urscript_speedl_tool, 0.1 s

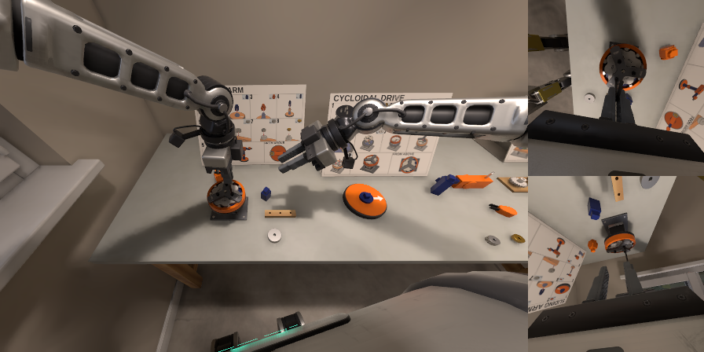R 52 323 328, -77 64 1, -1 0 -100, 28. L -94 350 303, -1 100 0, 8 0 100, 5. Base. Head -14 49. Camera 530, 0 75 66, 100 0 0

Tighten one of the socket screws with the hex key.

speedl(in_tool([0.000, 0.000, 0.000, 0.00, 0.00, 0.00]), a=5) # right
rq_move(191) # right
speedl(in_tool([0.002, -0.003, 0.014, 0.00, 0.00, 0.00]), a=5) # left
rq_move(254) # left
set_base([0.000, 0.000, 0.00])
set_head([0.00, 0.00])
